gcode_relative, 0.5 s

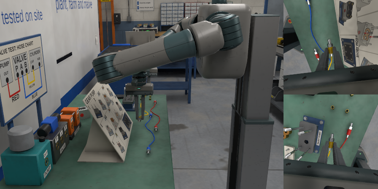R 391 -462 86, 9 0 -100, -99 -9 -9, 15. L 397 -59 85, 0 -1 -100, 100 -6 0, 15. Base. Camera 307 1303 607, 6 -96 -29, -100 -5 -2

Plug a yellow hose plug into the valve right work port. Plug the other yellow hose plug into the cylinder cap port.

T1 G91 G1 X1.6 Y26.9 Z61.8 A-0.1 B1.3 C5.5 S0.6
T2 G91 G1 X0.9 Y5.6 Z63.4 A0.1 B-0.1 C-6.1 S0.0
